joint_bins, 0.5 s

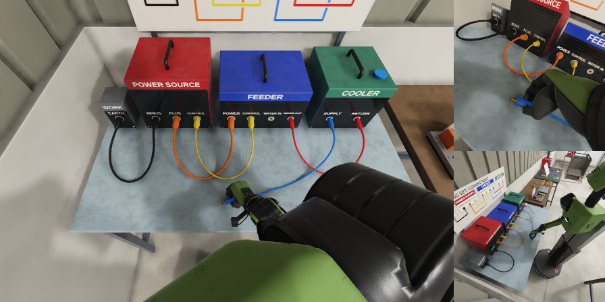R joints -32 10 109 -34 32, 322 -199 33, 16 20 -97, 94 -33 8, 11, tips 15 34 124, 24 60 124, 10 61 125, -10 40 60. Torso joints 909. Base. Head -33 58. Camera 108 -38 800, 44 -29 -85, -55 -84 0

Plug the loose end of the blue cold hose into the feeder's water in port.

124 141 146 119 138 0 129 128 128 128 128 128 128 127 128 128 129 126 128 128 128 128 128 128
